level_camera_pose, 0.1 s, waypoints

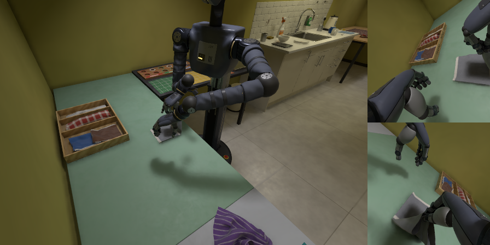R -58 619 867, -6 100 -4, -83 -7 -56, 0, tips 14 42 126, 20 54 127, 2 50 127, -12 47 121, -28 90 109. L -76 586 669, -7 100 -4, 96 6 -26, 56, tips 15 -12 125, 21 -82 125, 4 -83 126, -13 -83 122, -27 -85 109. Base. Camera 732, 1 61 79, 100 -2 0
R485655467494600496417493444000t500500500i500500500m500500500r500500500l500500500 L481647417493600496596506474056t500500500i500500500m500500500r500500500l500500500 B500500500

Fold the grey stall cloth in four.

R484655466498600498418497444001t503526490i499483494m502492495l500501500 L481647417493600496596506474055m500501500
